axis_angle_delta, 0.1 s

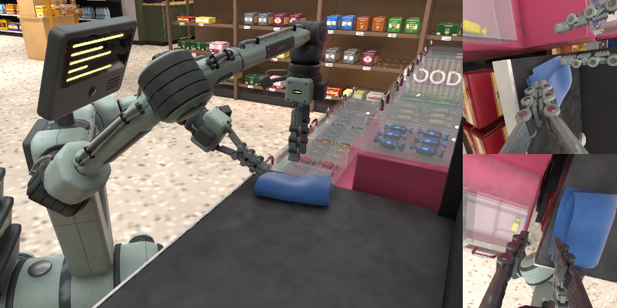R 569 -200 1010, -3 -3 -100, -64 -77 4, 40. L 481 -206 978, 69 -49 -53, 43 -30 85, 0. Camera 243 -920 1350, 21 89 -41, 97 -24 -1

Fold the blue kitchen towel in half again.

right position: 0.0 0.0 0.0
left position: -0.7 0.5 1.1; gripper: 0.0
